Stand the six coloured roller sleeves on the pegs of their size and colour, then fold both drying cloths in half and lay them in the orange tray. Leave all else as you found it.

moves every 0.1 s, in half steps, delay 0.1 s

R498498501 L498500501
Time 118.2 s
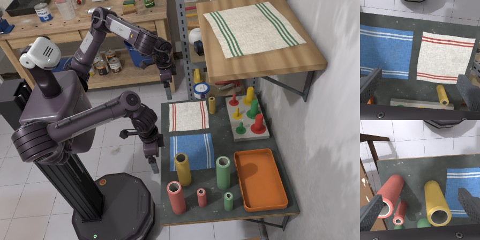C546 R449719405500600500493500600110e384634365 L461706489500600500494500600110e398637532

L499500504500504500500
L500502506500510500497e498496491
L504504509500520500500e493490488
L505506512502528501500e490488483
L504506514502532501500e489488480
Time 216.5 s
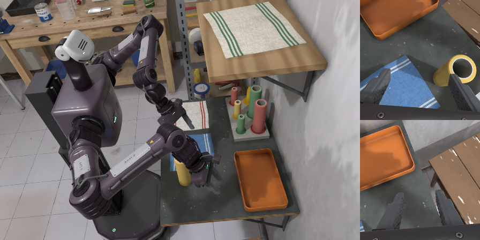C546 R506727377548587488476500403045e413674344 L477725434546582465439500421085e445652532

L484502418498508499500
L487498423498506499500
L492496443499504498500
L494496465499504498500
L496498484
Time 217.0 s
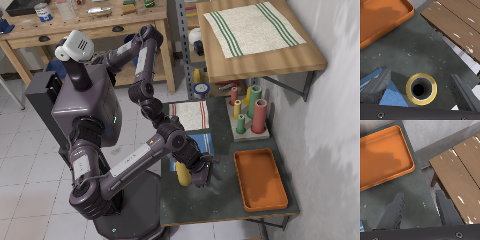C546 R506727377548587488476500403045e413673344 L474726413545581462434501425085e446653513

hold
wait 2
L498498501
hold
hold
L498498501
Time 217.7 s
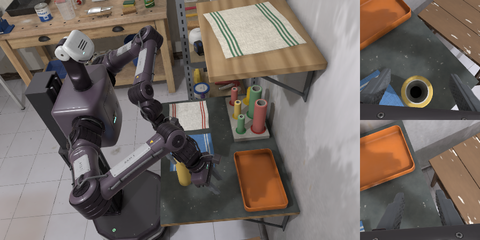C546 R506727377548587488476500403045e413673344 L474726412545581461434501425085e446653511

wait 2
L497508503
L496522505
L498536508
L498548508e508516494
L498554506
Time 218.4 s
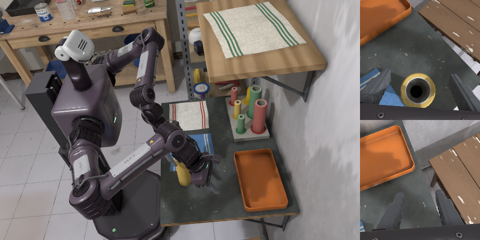C546 R506727377548587488476500403045e413673344 L474732413545581461434501425085e447656511

L497554503
L497554503
L497548503
L498536501
L498522501
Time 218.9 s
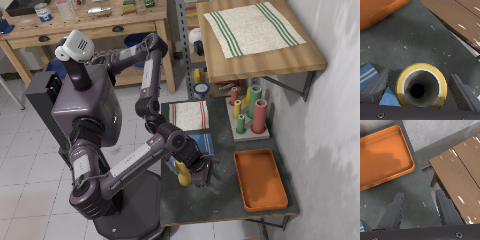C546 R506727377548587488476500403045e413673344 L474746413545581461434501425085e450662509

L498508501
hold
hold
L497498503500500500494
hold
hold
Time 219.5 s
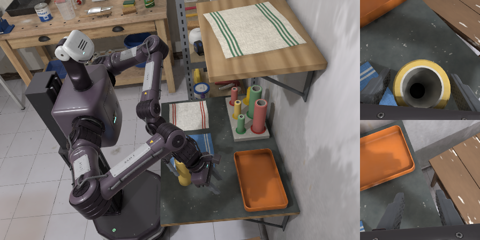C546 R506727377548587488476500403045e413673344 L474749413545581461434501425085e450663508

L499498502500500500494
hold
L498500501500500500494
hold
L498498501500500500494
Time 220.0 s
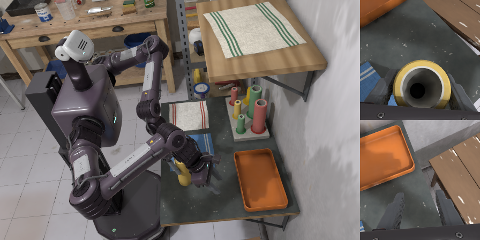C546 R506727377548587488476500403045e413673344 L474749413544581462434501425067e450663508

hold
L498498501500500500494
hold
L497498503500500500494
hold
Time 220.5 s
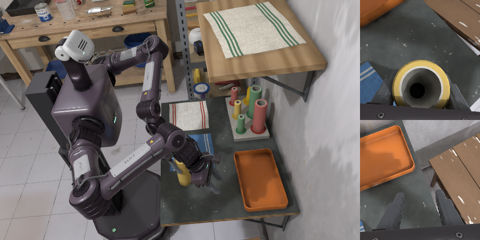C546 R506727377548587488476500403045e413673344 L474749413544581462434501425056e450663508

L499498502
hold
hold
hold
L498482501
L498462501
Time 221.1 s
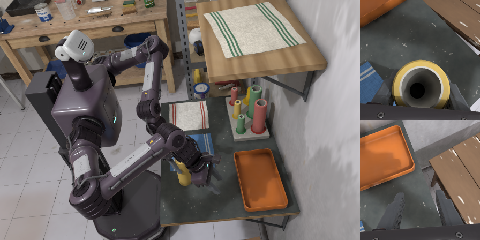C546 R506727377548587488476500403045e413673344 L474748413544581462434501425055e450663508

L496440505
L495426509
L501422525498496499500
L509430546500492500500
L521444562500488500500e489472551
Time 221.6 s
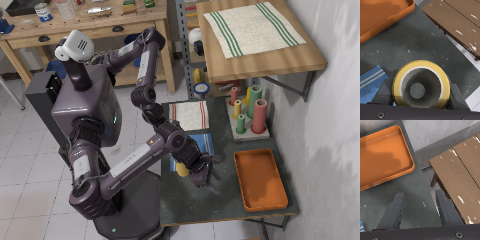C546 R506727377548587488476500403045e413673344 L474731417545581462435500424055e448656513

L529462573500486500500e490480555
L533476580500484500500e495490559
L534484583500484500500e497498560
L534488585500484500500e495500561
L531492586500484500500e491502560
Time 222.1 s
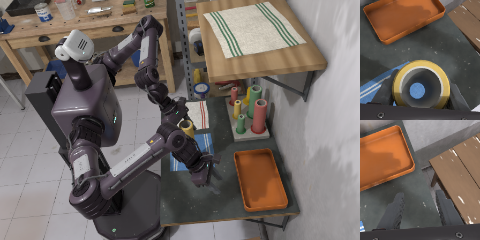C546 R506727377548587488476500403045e413673344 L483723437550581469447500415055e445651530

L532490584500484500500
L532488582500484500500
L534488583500484500500
L536488585502484501500
L532488584502482501500
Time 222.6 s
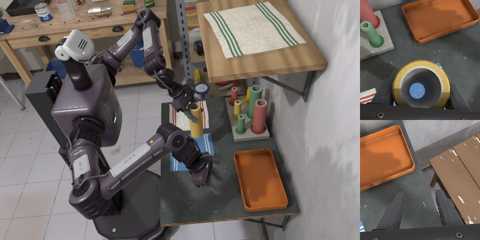C546 R506727377548587488476500403045e412673344 L492720460554581476460500408055e442652547

L529488579501482498500
L530488577501484498500e479504542
L533486580500484500500e478504539
L532486582500484500500e478508539
L530490584500484500500
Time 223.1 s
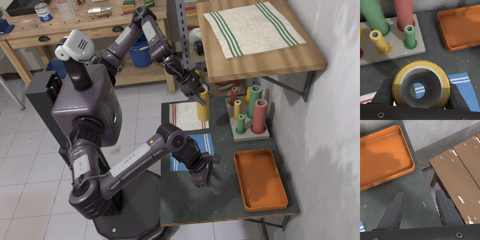C546 R506727377548587488476500403045e412674344 L502717482557581486475500403055e436654560

L530490582500484500500
L533492580500484500500
L535490581500484500500
L535488581501484498500
L540486578501484498500e489504516
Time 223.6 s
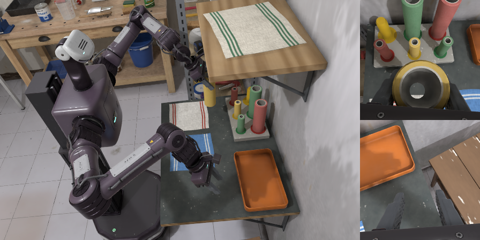C546 R506727377548587488476500403045e412674344 L511715505558581494490500401055e430658569

L545488574500486500500e496502507
L557490562500488500500e507504496
L565496550500490500500e520504483
L573496536501492498500e527502472
L578496527
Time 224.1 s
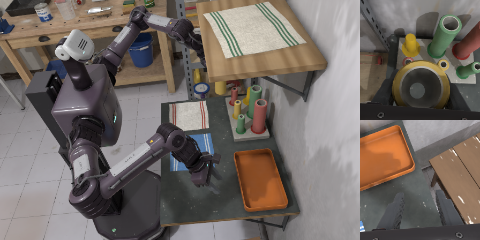C546 R506727377548587488476500403045e412674344 L527713522558581501502500400055e430659571

L579496521501496498500
L583496516
L585500516500498500500
L585502516501498498500
L583506514501496498500
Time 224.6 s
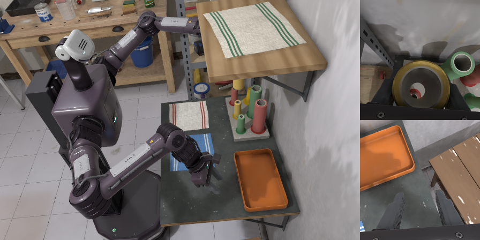C546 R506727377548587488476500403045e412674344 L551713528558581503505500400055e441660558

L576512510
L549516502
L519520499
L500512500
hold
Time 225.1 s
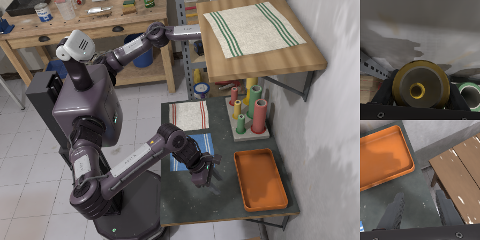C546 R506727377548587488476500403045e412674343 L565717529558581504506501400055e450666542

hold
hold
hold
hold
L495500503
hold
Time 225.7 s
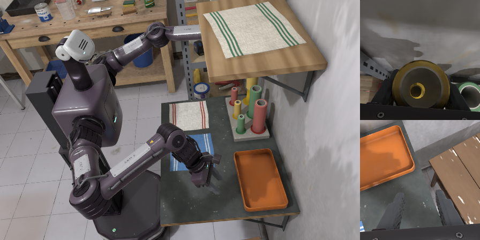C546 R506727377548587488476500403045e412674343 L565717529559581504506501400055e451666542

L496500501
hold
L496500501
hold
L493500504
L490504507
L489506509
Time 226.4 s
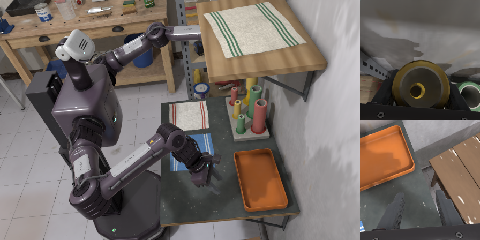C546 R506727377548587488476500403045e412674343 L565718529559581504506501400055e450666542

L492508506
L496510501
L496510499
L496510501
L495510503
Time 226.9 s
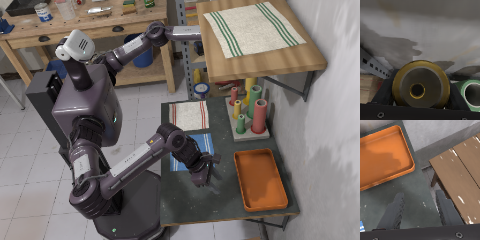C546 R506727377548587488476500403045e412674343 L564720530559581504506501400055e450667545

L495510503
L496510501
L496510501
L496510501
L496510501
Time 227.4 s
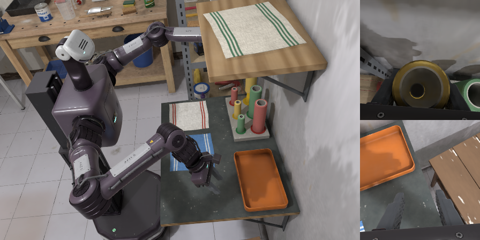C546 R506727377548587488476500403045e412674343 L564723530559581504506501400055e450668546

L496510501
L495510503
L495510503
L497510503
L495512503
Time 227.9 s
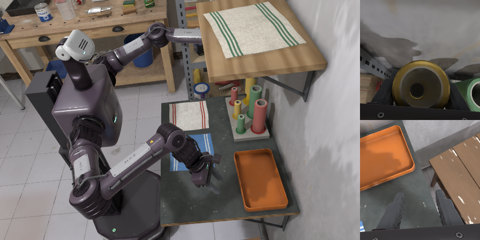C546 R506727377548587488476500403045e412674343 L564727530559581504506501400055e450670547

L496512501
L495510503
L497508503
L497510503
L495510503
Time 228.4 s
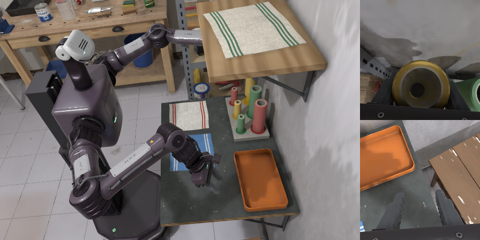C546 R506727377548587488476500403045e412674343 L564730530559581504506501400055e450671547

L495508503
L498508501
L498510501
L496510501
L496508501
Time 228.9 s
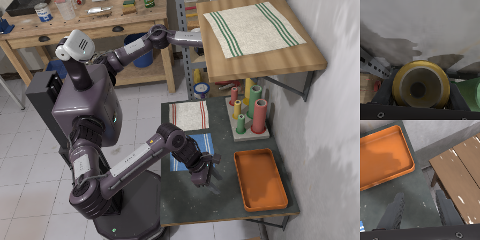C546 R506727377548587488476500403045e412674343 L564733530559581504506501400055e451673548

L496508501
L496510501
L496510501
L496510501
L496510501
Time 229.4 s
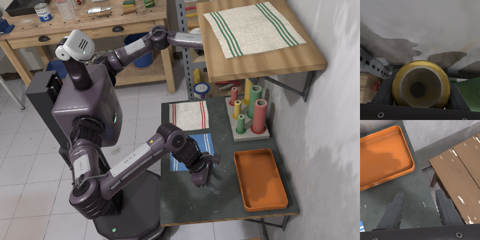C546 R506727377548587488476500403045e412674343 L564736530559581504506501400055e451674548

L498510501
L498510501
L496510501
L496508501
L496508501
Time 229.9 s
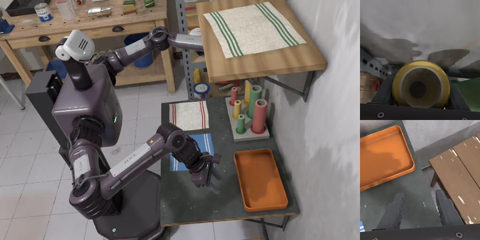C546 R506727377548587488476500403045e412674343 L564739530559581504506501400055e451675548

L495510503
L495510503
L495510503
L496510501
hold
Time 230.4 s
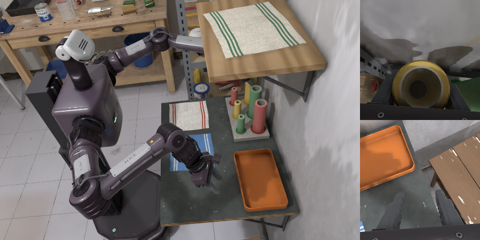C546 R506727377548587488476500403045e412674343 L564742530559581504506501400055e451677549

hold
hold
L498498501
hold
hold
hold
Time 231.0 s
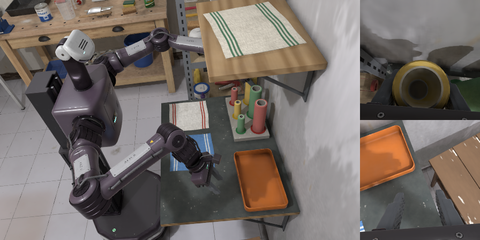C546 R506727377548587488476500403045e412674343 L564743530559581504506501400055e452677549

hold
L496498501501500498523
hold
hold
L497500503
hold
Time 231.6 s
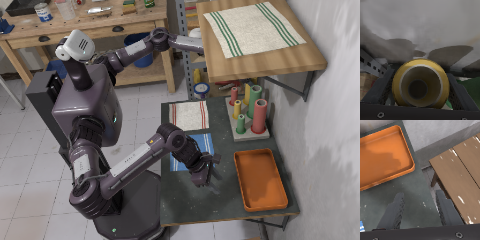C546 R506727377548587488476500403045e412674343 L564742529559580504506501400078e451677549

hold
hold
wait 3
L497496503498500501500
hold
L498498501500500500500
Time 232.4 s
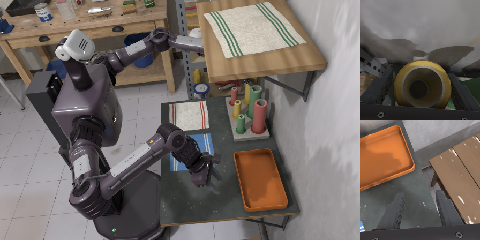C546 R506727377548587488476500403045e412674343 L564742530559581504506500400078e451677549

hold
hold
R495500511502504501500 L493484502
R489502522503508503500e517482513 L491464502
R486504535505514506500e525468522 L489440503
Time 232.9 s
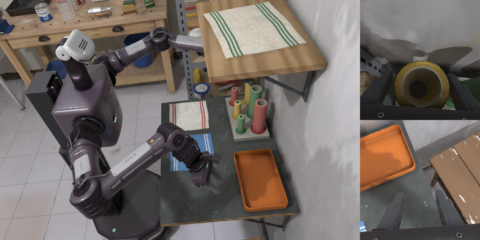C546 R505727379547587488474501403045e413674344 L564740530559581504506501400078e451676549

R483506545504518507500e533462528 L484424504
R482508549506520508500e537458536 L484416499
R483508551506522508500e533456537 L482420489
R482510549506522508500e532460539 L469440470499500504500
R482512549508520509500e530462540 L452462457500500506500
